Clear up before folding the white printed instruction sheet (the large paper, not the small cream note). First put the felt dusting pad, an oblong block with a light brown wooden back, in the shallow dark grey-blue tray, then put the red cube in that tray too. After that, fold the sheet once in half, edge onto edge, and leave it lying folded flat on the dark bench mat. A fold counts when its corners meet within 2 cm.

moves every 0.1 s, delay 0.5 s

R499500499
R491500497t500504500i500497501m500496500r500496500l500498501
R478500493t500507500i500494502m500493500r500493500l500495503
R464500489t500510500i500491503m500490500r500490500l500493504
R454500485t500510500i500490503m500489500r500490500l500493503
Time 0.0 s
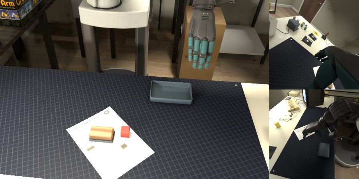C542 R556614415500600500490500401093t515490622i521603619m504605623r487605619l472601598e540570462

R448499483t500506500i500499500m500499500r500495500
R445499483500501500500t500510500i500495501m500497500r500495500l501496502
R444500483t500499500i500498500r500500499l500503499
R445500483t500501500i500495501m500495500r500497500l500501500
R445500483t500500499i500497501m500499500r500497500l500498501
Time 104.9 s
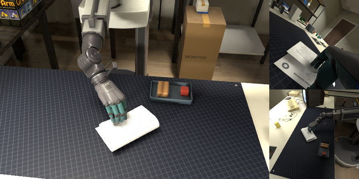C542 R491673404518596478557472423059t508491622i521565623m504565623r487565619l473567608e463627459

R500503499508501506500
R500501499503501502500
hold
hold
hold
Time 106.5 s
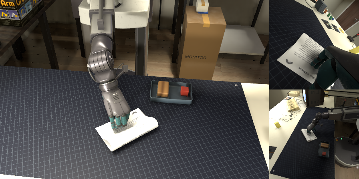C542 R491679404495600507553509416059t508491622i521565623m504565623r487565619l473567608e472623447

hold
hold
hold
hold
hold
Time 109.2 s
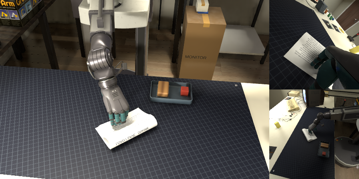C542 R490679408495600507553508416059t508491622i521565623m504565623r487565619l473567608e472623451

R499501500499500500500
R498502502497500499500
R497502503495500498500
R497502503495499497500
R498501502496499498500
R499501501
R499502500
hold
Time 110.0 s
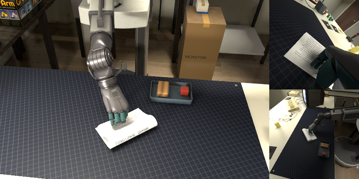C542 R489680409496600504553505416059t508491622i521565623m504565623r487565619l473567608e471623452

hold
Rm500507501r500508500l500508499
Rm500508501r501511501l502509499
Rm500514503r501513502l502511499
Rm500514503r500513501l501511498
Rm500514503r499514500l499507499
Rm500514502r499514499l499505499
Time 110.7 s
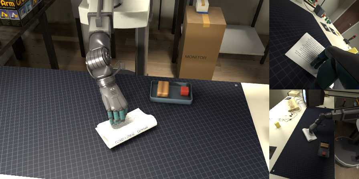C542 R489680409498600499554500416059t508491622i521565623m504564623r487566619l473568608e470625456

R500502499m500514502r499514498l499505499
Rm500514502r499514498
Rm500514501r499513497l499504499
Rm500514501r499513496l499504498
Rm500514501r499513495l499504498
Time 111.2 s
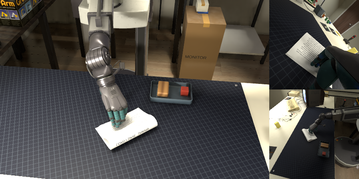C542 R489680409498600499554500416063t508491622i521565623m504572624r488585621l474583606e470625456

Rm500514500r499513494l499504498
Rm500514500r498512494l499504498
Rm500514499r498512493l499506497
Rm500514499r499512492l498509496
Rm500514498r499511491l497510495
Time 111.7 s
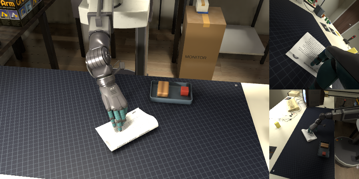C542 R489680409498600499554500416068t508491622i521565623m504583625r486606617l472589604e470625456

Rm500514497r499511491l498508495
Rm500514496r499509491
Rm500514495l499504497
Rm500513495l499504497
Rm500513494r500501498l499504497
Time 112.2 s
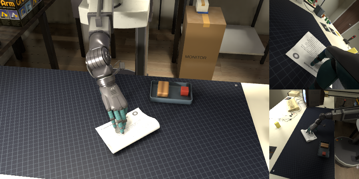C542 R489680409498600499554500416076t508491622i521565623m504599625r484627607l470598600e470625456

Rm500513493l498504496
Rm500512492r500501499l498504496
Rm500512491l498505495
Rm500511491l499505495
Rm500509492l499503497
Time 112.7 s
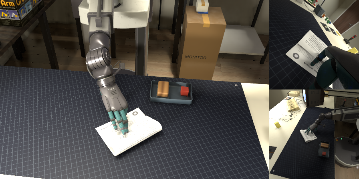C542 R489680409498600499554500416087t508490622i521565623m504621619r483639595l467608594e470625456

Rm501506494
Rm501504496
hold
Rm500501499
hold
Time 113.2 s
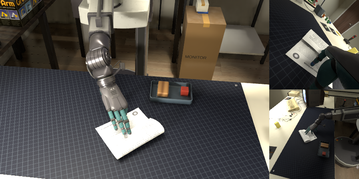C542 R489680409498600499554500416093t509490622i521565623m504642605r483640594l465616587e470625456

Ri500495499m500492507r500502497
Ri500488497m499489510
Rm499489510
Rm499488509
Rm499488508
Ri500499500m498487508
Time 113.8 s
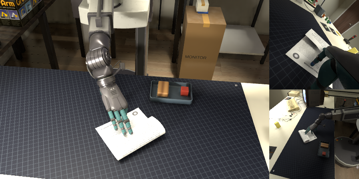C542 R489680409498600499554500416093t509490622i521565623m505647600r483641594l464616586e470625456

Rm498487507
Rm499486506
Rm500486505
Rm500486504
Rm500486503
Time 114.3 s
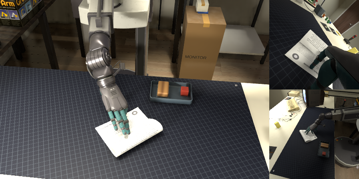C542 R489680409498600499554500416086t508491622i521553620m503630614r483643592l464616586e470625456

Rm501486503
Rm501486502
Rm501486502
Rm501486502
Rm501486501
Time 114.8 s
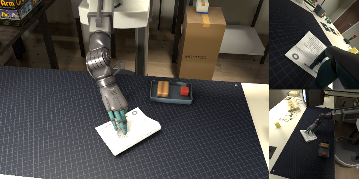C542 R489680409498600499554500416075t508491622i521552620m502608624r483643592l464616586e470625456

Rm501486501
Rm501486501
Rm500486500
Rm500486500
Rm501486500
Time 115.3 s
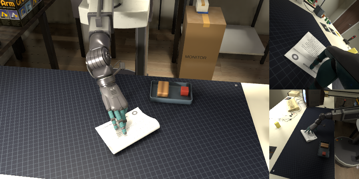C542 R489680409499600498554499416069t508491622i521552620m502598626r483643592l464616586e470625456

Rm501486499
Rm501486499
Rm501486499
Rm501486498
Rm501486498
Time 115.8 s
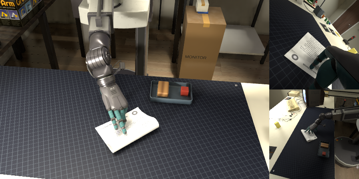C542 R489679409499600498554499416065t508491622i521552620m502590626r483643592l464616586e470625456

Rm501486498
Rm500489499
Rm500490499
Rm500491499
Rm500491499
